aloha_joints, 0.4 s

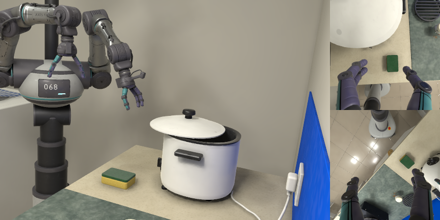R joints 147 -8 47 60 -18 -91 -46, 325 18 337, 0 0 -100, 0 100 0, 83, tips 0 -50 96, 8 49 97, -8 49 97. L joints 159 -11 -9 103 0 -38 127, 382 220 252, 32 25 -91, 63 -78 1, 59, tips 0 36 97, 8 -34 97, -8 -34 97. Torso joints 312. Camera 1359 -106 481, -89 40 -22, 39 92 8
[2.774, -0.201, -0.150, 1.797, 0.000, -0.657, 2.219, 0.70, 0.000, 0.036, 0.097, 0.008, -0.034, 0.097, -0.008, -0.034, 0.097, 2.571, -0.147, 0.817, 1.051, -0.316, -1.584, -0.798, 1.00, 0.000, -0.050, 0.096, 0.008, 0.049, 0.097, -0.008, 0.049, 0.097, 0.312]

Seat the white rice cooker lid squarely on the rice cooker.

[2.822, -0.074, -0.218, 1.673, -0.072, -0.753, 2.059, 0.74, 0.000, 0.037, 0.096, 0.008, -0.036, 0.097, -0.008, -0.036, 0.097, 2.571, -0.147, 0.817, 1.050, -0.316, -1.585, -0.798, 1.00, 0.000, -0.050, 0.096, 0.008, 0.049, 0.097, -0.008, 0.049, 0.097, 0.312]
